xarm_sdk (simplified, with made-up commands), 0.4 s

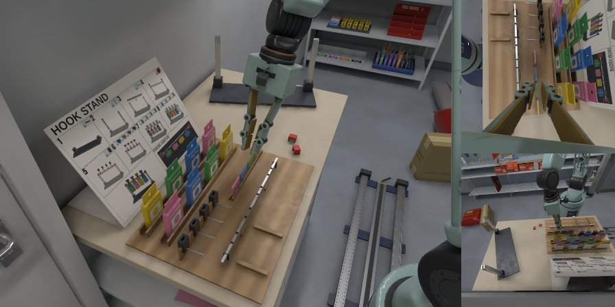R 534 -254 960, 11 27 -96, 98 -19 6, 18. Base. Camera 293 426 1529, 31 -70 -64, -91 -42 1
arm.set_servo_cartesian([533.7, -253.7, 960.4, 176.2, -16.4, 80.1])
arm.set_gripper_position(89)
base.move(0.0, 0.0, 0.0)

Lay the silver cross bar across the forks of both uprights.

arm.set_servo_cartesian([490.1, -166.0, 938.6, 179.7, -12.4, 89.0])
